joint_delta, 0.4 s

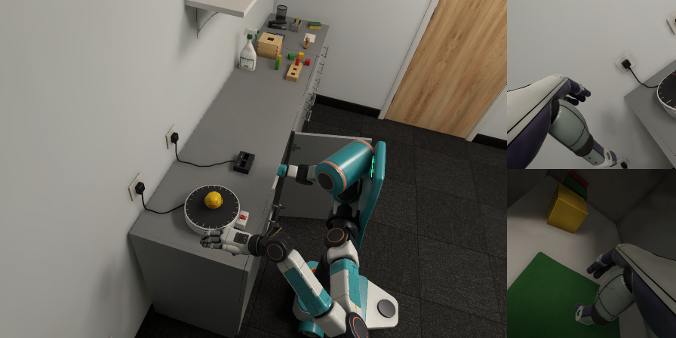R joints 43 26 -18 72 68 -78 -65, 609 -196 552, 1 6 -100, 34 94 7, 55, tips 15 13 122, 24 82 123, 6 82 123, -9 32 78, -18 32 70. L joints 67 103 -18 122 85 -58 33, 486 397 1087, 48 -1 -88, -88 0 -48, 93, tips 15 10 122, 21 -103 119, 4 -105 123, -13 -106 119, -28 -102 98. Torso joints 197. Camera 304 941 2086, 13 -66 -74, -95 -28 9

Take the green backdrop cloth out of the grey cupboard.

R582457464369460520469501t500500500i500499500m500500500r500500500l501500501 L500500501500501499500500
